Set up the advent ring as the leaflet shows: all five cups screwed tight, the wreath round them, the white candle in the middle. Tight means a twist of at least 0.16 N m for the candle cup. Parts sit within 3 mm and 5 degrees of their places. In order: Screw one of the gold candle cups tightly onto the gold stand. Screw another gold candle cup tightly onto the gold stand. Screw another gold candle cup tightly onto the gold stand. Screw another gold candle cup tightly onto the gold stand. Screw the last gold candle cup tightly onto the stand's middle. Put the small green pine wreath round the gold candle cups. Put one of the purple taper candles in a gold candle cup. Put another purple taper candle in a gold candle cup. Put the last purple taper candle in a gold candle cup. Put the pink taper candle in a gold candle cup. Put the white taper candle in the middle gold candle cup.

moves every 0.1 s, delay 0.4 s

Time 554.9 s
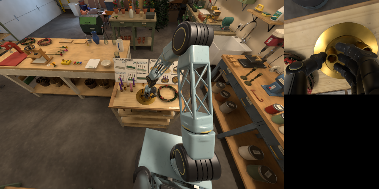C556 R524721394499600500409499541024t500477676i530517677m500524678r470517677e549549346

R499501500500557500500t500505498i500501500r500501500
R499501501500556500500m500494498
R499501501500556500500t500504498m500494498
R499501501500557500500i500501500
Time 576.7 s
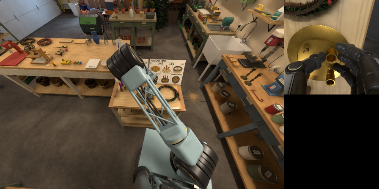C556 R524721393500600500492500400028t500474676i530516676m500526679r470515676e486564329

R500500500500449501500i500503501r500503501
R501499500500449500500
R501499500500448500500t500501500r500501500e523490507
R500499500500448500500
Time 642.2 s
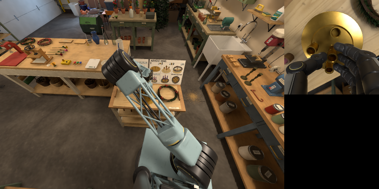C556 R514716405499600500573501432023t500478676i530513676m500524679r470515676e480568327

R500500499500543499500
R500500499500530500500
hold
R500500499500502500500
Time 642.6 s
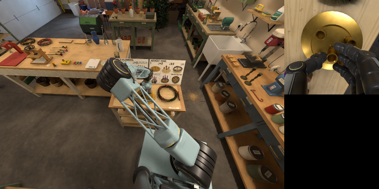C556 R514716405499600500516500401023t500477676i530513676m500523679r470514676e472575324

Rt500509497i500501500r500501500
hold
Rt500507497m500490497
Rt500503499m500496499
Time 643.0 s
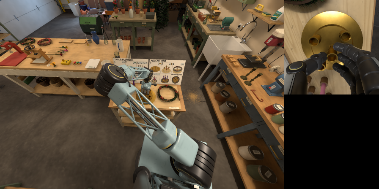C556 R514716405500600500473500404023t500477676i530513676m500523679r470514676e468580322

R500501498t500499500i500499500m500501500r500499500
Ri500501500r500501500
R500500498500497500500m500501500
R501500498500485500500t500500499i500502500m500501500r500502500e502497501
R501500499500470500500t500499500i500503500m500503500r500503500
R500500499499460500500t500495500i500508501m500506500r500508501
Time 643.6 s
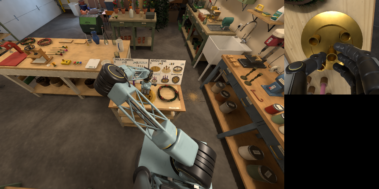C556 R514716405500600500473500404025t500476676i530513676m500524679r470515676e468580322

R499499500499456500500t500491499i500514501m500508499r500512501e512487505
R500499500500454500500t500490499i500513501m500505499r500511501
R501499500500454500500t500495500i500509501m500502500r500508501
R501499500500454500500t500499500m500499500e525476510
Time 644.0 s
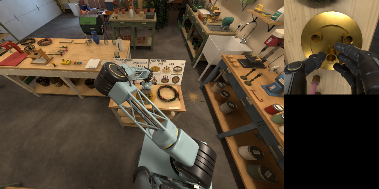C556 R514716404500600501493501400028t500474676i530515676m500525679r470516676e469579322

R500500500500454500500t500502500
R500499500500453501500i500501500
R500499499500452500500
R500499500500452500500
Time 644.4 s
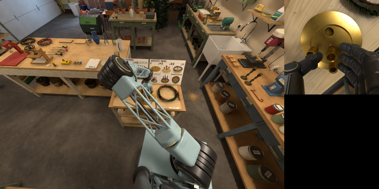C556 R514716404500600500562500421043t500465676i530529678m500531678r470529678e475572324

R500500500500452500500
R500500500500452501500
R500500499500451500500e522488508
R501499500500449500500
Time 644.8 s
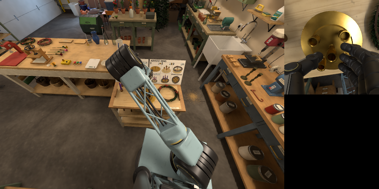C556 R514716404500600500598500479041t500466676i530530678m500530678r470530678e485564328

R500499500500448500500
R501499501500448500500
R501500500499448500500e525491509
R500500499499447500500
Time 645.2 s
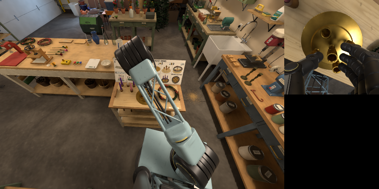C556 R514716404500600500592500539041t500467676i530530678m500530678r470530678e495558332

R500500499500446501500
R501499500500446501500e527493509
R501499500500445500500
R499499500500445500500
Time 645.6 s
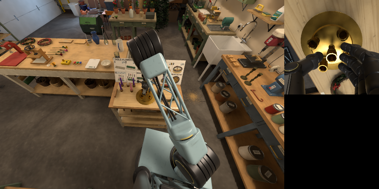C556 R514716404501600500531500595041t500467676i530530678m500530678r470530678e505554336

R500500500500445500500
R502500500499446500500
R500500500499446500500
R499500500500445500500
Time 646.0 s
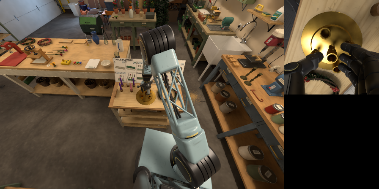C556 R514716405500600500453500588041t500467676i530530678m500530678r470530678e517551339

R500499500500445501500e527500507
R501499499500446501500
R501500499500446500500
R500501500500445500500
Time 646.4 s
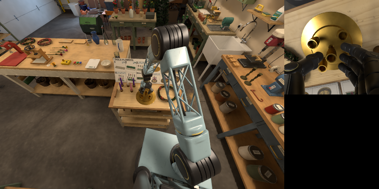C556 R514716405501600500404501528041t500467676i530530678m500530678r470530678e528550343

R501501500500445500500
R501501500500445500500
R501501500500446500500e528506508
R500501500500446501500
